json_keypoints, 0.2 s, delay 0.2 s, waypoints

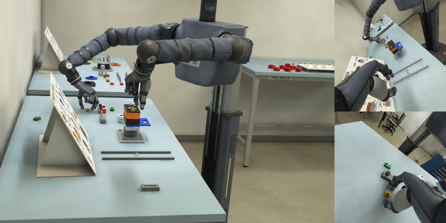R 398 -425 873, -1 0 -100, -83 55 0, 31, tips 15 24 124, 23 69 125, 6 69 125, -10 40 66, -22 39 60. L 582 290 1087, 0 0 -100, 34 94 0, 26, tips 14 -26 124, 24 -67 125, 6 -67 125, -10 -40 66, -22 -39 60. Base. Camera 1465 1550 1490, -60 -76 -27, -79 60 8
{"right": {"points": [399.2, -424.6, 993.1, 419.6, -438.7, 873.0, 377.4, -410.7, 873.2], "thumb": [14.9, 23.8, 124.3], "index": [23.4, 69.4, 125.2], "middle": [6.3, 69.5, 125.0], "ring": [-10.0, 40.2, 65.9], "little": [-21.5, 38.6, 59.7]}, "left": {"points": [581.9, 290.5, 1207.2, 590.1, 312.0, 1087.2, 574.3, 268.7, 1087.2], "thumb": [14.4, -26.2, 124.0], "index": [23.7, -67.4, 125.2], "middle": [6.1, -67.3, 125.0], "ring": [-10.1, -40.0, 65.8], "little": [-21.6, -38.7, 59.8]}, "base": [0.0, 0.0, 0.000]}

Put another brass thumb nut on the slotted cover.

{"right": {"points": [398.5, -423.7, 986.1, 419.6, -438.6, 866.2, 377.6, -410.0, 866.0], "thumb": [15.2, 24.3, 124.3], "index": [23.5, 69.9, 125.8], "middle": [6.3, 69.7, 125.1], "ring": [-10.0, 40.3, 65.5], "little": [-21.3, 38.6, 59.7]}, "left": {"points": [581.1, 290.4, 1207.3, 590.0, 312.2, 1087.4, 573.7, 268.9, 1087.3], "thumb": [14.3, -26.0, 123.9], "index": [23.7, -67.3, 125.2], "middle": [6.0, -66.8, 125.2], "ring": [-10.2, -40.9, 65.1], "little": [-21.4, -38.7, 59.8]}, "base": [0.1, 0.0, 0.000]}
